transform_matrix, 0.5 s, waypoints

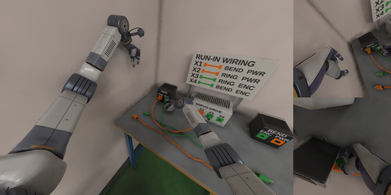R 797 46 50, 70 71 -8, -3 -8 -100, 3, tips 13 34 124, 15 60 126, 7 45 63, -10 43 56, -22 42 51. L 715 264 368, 0 0 -100, -99 14 0, 23, tips 15 -21 125, 15 -73 126, 6 -44 74, -10 -40 66, -21 -39 59. Base. Head 16 36. Camera 131 25 556, 78 22 -59, 28 -96 0
right matrix: 0.718 -0.028 0.695 0.797 -0.695 -0.083 0.715 0.046 0.038 -0.996 -0.079 0.050; gripper: 0.003; thumb: 0.013 0.034 0.124; index: 0.015 0.060 0.126; middle: 0.007 0.045 0.063; ring: -0.010 0.043 0.056; little: -0.022 0.042 0.051
left matrix: -0.141 -0.990 0.004 0.715 -0.990 0.141 0.001 0.264 -0.002 -0.004 -1.000 0.368; gripper: 0.023; thumb: 0.015 -0.021 0.125; index: 0.015 -0.073 0.126; middle: 0.006 -0.044 0.074; ring: -0.010 -0.040 0.066; little: -0.021 -0.039 0.059
base: 0.000 0.000 0.000
head: 0.281 0.629

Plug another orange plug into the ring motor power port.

right matrix: 0.715 -0.031 0.699 0.802 -0.698 -0.091 0.710 0.043 0.041 -0.995 -0.087 0.050; gripper: 0.000; thumb: 0.019 0.070 0.106; index: 0.024 0.022 0.104; middle: 0.006 0.045 0.063; ring: -0.010 0.043 0.055
left matrix: -0.148 -0.989 -0.001 0.718 -0.989 0.148 0.008 0.264 -0.007 0.002 -1.000 0.366; middle: 0.006 -0.044 0.073
